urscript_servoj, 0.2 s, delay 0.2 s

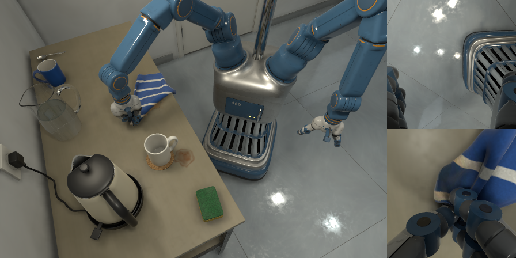R joints -2 38 -35 80 3 58 -163, 510 -396 826, 0 0 -100, -73 68 0, 0, tips 0 -3 115, 20 7 119, -20 7 119. L joints -2 21 -35 137 -19 16 77, 291 330 722, 0 0 -100, 0 -100 0, 115, tips 0 72 116, 15 -71 117, -15 -71 117. Torso joints 17. Camera 951 52 1584, -51 -22 -83, -33 94 -4
servoj([-0.0292, 0.6625, -0.6041, 1.3990, 0.0458, 1.0189, -2.8501]) # right
rq_move(255) # right
set_thumb([0.000, -0.003, 0.115]) # right
set_index([0.020, 0.007, 0.119]) # right
set_middle([-0.020, 0.007, 0.119]) # right
servoj([-0.0294, 0.3719, -0.6138, 2.3889, -0.3314, 0.2770, 1.3509]) # left
rq_move(0) # left
set_thumb([0.000, 0.072, 0.116]) # left
set_index([0.015, -0.071, 0.117]) # left
set_middle([-0.015, -0.071, 0.117]) # left
set_torso([0.017])

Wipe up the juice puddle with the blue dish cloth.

servoj([0.0195, 0.7279, -0.5060, 1.2595, 0.0067, 1.0806, -2.8718]) # right
set_thumb([0.000, 0.002, 0.112]) # right
set_index([0.016, 0.003, 0.117]) # right
set_middle([-0.015, 0.003, 0.117]) # right
servoj([-0.0299, 0.3703, -0.6139, 2.3881, -0.3313, 0.2797, 1.3506]) # left
